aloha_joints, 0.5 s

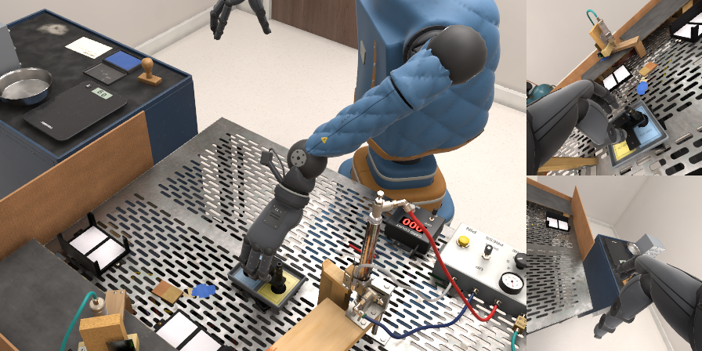R joints 131 7 -88 95 -97 92 -92, 503 52 292, 0 0 -100, 100 0 0, 96, tips 17 -13 122, 29 106 123, 6 107 125, -18 107 121. L joints -14 130 -12 104 71 -33 93, 519 570 81, 1 0 -100, -71 -71 0, 43, tips 17 -17 123, 26 -76 125, 6 -76 125, -15 -74 121. Torso joints 250. Camera 610 1221 905, -10 -73 -68, -99 13 1
[-0.244, 2.277, -0.216, 1.818, 1.245, -0.582, 1.622, 0.45, 0.017, -0.017, 0.123, 0.026, -0.076, 0.125, 0.006, -0.076, 0.125, -0.015, -0.074, 0.121, 2.279, 0.127, -1.528, 1.660, -1.685, 1.609, -1.614, 1.00, 0.017, -0.013, 0.122, 0.029, 0.106, 0.123, 0.006, 0.107, 0.125, -0.018, 0.107, 0.121, 0.250]

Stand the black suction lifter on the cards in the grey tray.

[0.032, 2.307, -0.242, 1.885, 1.480, -0.733, 1.375, 0.58, 0.017, -0.010, 0.123, 0.026, -0.083, 0.125, 0.006, -0.083, 0.124, -0.016, -0.083, 0.121, 2.279, 0.127, -1.527, 1.660, -1.685, 1.609, -1.614, 1.00, 0.017, -0.013, 0.122, 0.029, 0.106, 0.124, 0.006, 0.107, 0.125, -0.018, 0.107, 0.121, 0.250]
